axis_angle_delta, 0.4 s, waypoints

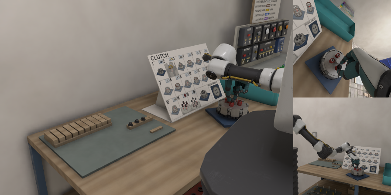R 345 -634 101, 1 0 -100, -31 -95 0, 9, tips 15 30 124, 15 64 125, 7 43 70, -10 40 65, -21 39 59. Base. Camera 19 395 512, 56 -74 -37, -80 -60 -1

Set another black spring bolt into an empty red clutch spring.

position: 2.1 2.6 3.2; rotation: -0.03 0.06 1.00 6.3; gripper: 0.8; thumb: 0.1 0.0 0.0; index: 0.0 -0.1 0.0; middle: 0.0 0.0 0.2; ring: 0.0 0.0 0.0; little: 0.0 0.0 0.0
base: 0.0 0.0 0.0
